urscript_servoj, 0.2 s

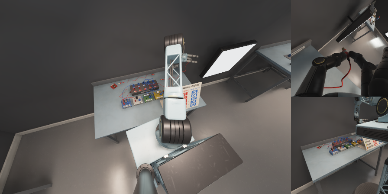R joints 26 67 -17 70 105 -30 -5, 748 -712 1106, 6 -83 -55, -78 -38 49, 6, tips 0 9 165, 30 126 155, 0 39 181, -30 125 157. Torso joints 754. Camera 4 175 1891, 49 -21 -85, -40 -92 0
servoj([0.4555, 1.1742, -0.3020, 1.2188, 1.8291, -0.5323, -0.0825])
rq_move(245)
set_thumb([0.000, 0.009, 0.165])
set_index([0.030, 0.126, 0.155])
set_middle([0.000, 0.039, 0.181])
set_ring([-0.030, 0.125, 0.157])
set_torso([0.754])

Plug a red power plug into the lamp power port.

servoj([0.3942, 1.1429, -0.3494, 1.3198, 1.7716, -0.4943, -0.0952])
rq_move(255)
set_thumb([0.000, 0.012, 0.163])
set_middle([0.000, 0.028, 0.179])
set_ring([-0.030, 0.127, 0.155])
set_torso([0.756])
